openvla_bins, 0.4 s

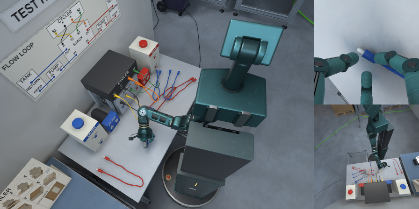R -68 248 1236, 6 67 74, 4 -74 67, 29, tips 0 -23 152, 20 11 153, -20 11 153. Base. Camera 2055, -6 -50 -86

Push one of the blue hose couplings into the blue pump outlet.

130 139 149 128 128 127 50 128 128 128 128 128 128 128 128 128 128 128 128
